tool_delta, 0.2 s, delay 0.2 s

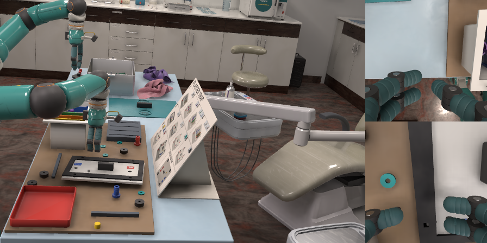R -225 667 1358, 1 99 -10, 2 -10 -99, 40, tips 0 -32 133, 12 25 130, -12 25 130. L -383 493 1753, -1 100 0, 4 0 -100, 11, tips 0 15 146, 12 -13 146, -12 -13 147. Base. Camera 720, 4 37 93, 99 -10 0

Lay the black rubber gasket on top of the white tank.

R501498501501500499495t500505496i500501500m500500501 L500500500500501500500t500500500i500500500m500500500
